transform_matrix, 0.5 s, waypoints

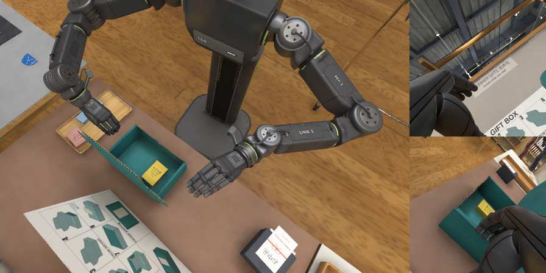R 513 -207 111, 1 1 -100, 6 100 1, 63, tips 13 1 105, 18 77 105, 3 77 105, -11 78 103, -23 77 91. L 584 191 308, 80 -33 -50, -46 19 -87, 81, tips 13 10 103, 18 -89 104, 3 -90 105, -10 -90 102, -24 -88 86. Base. Camera 709 240 861, -39 -16 -91, -50 87 6
right matrix: -0.998 0.065 0.009 0.513 0.065 0.998 0.008 -0.207 -0.009 0.009 -1.000 0.111; gripper: 0.063; thumb: 0.013 0.001 0.105; index: 0.018 0.077 0.105; middle: 0.003 0.077 0.105; ring: -0.011 0.078 0.103; little: -0.023 0.077 0.091
left matrix: -0.385 -0.459 0.801 0.584 -0.923 0.191 -0.334 0.191 0.001 -0.868 -0.497 0.308; gripper: 0.081; thumb: 0.013 0.010 0.103; index: 0.018 -0.089 0.104; middle: 0.003 -0.090 0.105; ring: -0.010 -0.090 0.102; little: -0.024 -0.088 0.086
base: 0.000 0.000 0.000

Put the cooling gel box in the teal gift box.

right matrix: -0.999 0.044 0.002 0.484 0.044 0.999 0.006 -0.352 -0.002 0.006 -1.000 0.090; gripper: 0.064; ring: -0.011 0.078 0.102; little: -0.023 0.079 0.091
left matrix: -0.384 -0.459 0.801 0.583 -0.924 0.190 -0.333 0.190 0.001 -0.868 -0.497 0.309; ring: -0.011 -0.090 0.102
